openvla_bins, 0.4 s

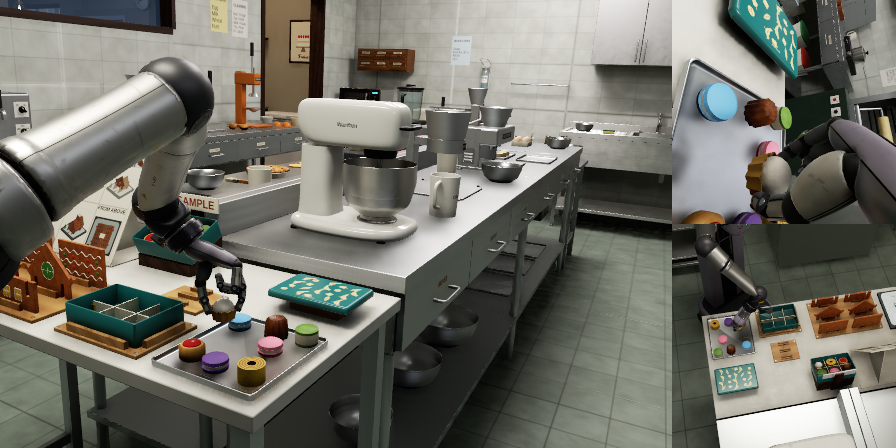R -183 135 948, 9 99 -8, 96 -6 28, 21, tips 13 15 104, 13 62 105, 5 37 57, -8 34 51. Base. Camera 441, 4 -97 -25

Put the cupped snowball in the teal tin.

51 121 138 129 131 129 21 128 128 128 128 128 128 128 128 128 128 129 127 128 128 128
